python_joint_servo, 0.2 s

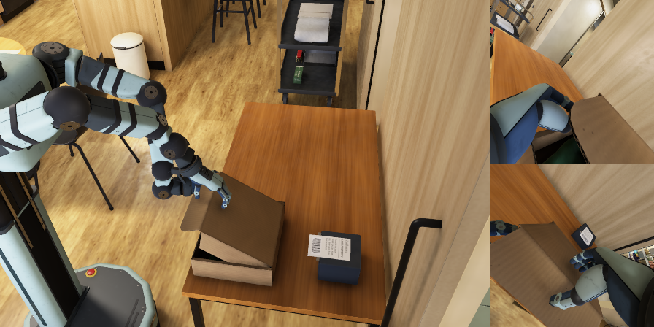R joints 116 -10 37 79 38 -3 2, 581 9 987, -10 0 -100, 100 2 -10, 66, tips 12 0 104, 18 78 105, 3 78 105, -10 79 102. L joints 73 9 49 77 38 95 90, 599 130 928, 95 -30 1, -30 -95 10, 2, tips 13 -28 105, 18 -41 105, 6 -44 105, -11 -46 102. Torso joints 829. Base. Camera 878 -841 1869, -17 74 -65, 98 19 -4
right.servo_j([2.017, -0.176, 0.647, 1.373, 0.656, -0.051, 0.041])
right.gripper.move(0.066)
right.move_thumb(0.012, 0.000, 0.104)
right.move_index(0.018, 0.078, 0.105)
right.move_middle(0.003, 0.078, 0.105)
right.move_ring(-0.010, 0.079, 0.102)
left.servo_j([1.279, 0.165, 0.847, 1.345, 0.671, 1.651, 1.571])
left.gripper.move(0.002)
left.move_thumb(0.013, -0.028, 0.105)
left.move_index(0.018, -0.041, 0.105)
left.move_middle(0.006, -0.044, 0.105)
left.move_ring(-0.011, -0.046, 0.102)
torso.move(0.829)
base.move(0.000, 0.000, 0.000)

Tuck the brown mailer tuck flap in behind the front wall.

right.servo_j([2.019, -0.183, 0.649, 1.380, 0.676, -0.048, 0.060])
right.move_middle(0.003, 0.079, 0.105)
right.move_ring(-0.010, 0.078, 0.102)
left.servo_j([1.281, 0.172, 0.855, 1.357, 0.675, 1.649, 1.567])
left.gripper.move(0.008)
left.move_thumb(0.013, -0.024, 0.105)
left.move_index(0.018, -0.049, 0.106)
left.move_middle(0.007, -0.049, 0.105)
left.move_ring(-0.011, -0.051, 0.102)
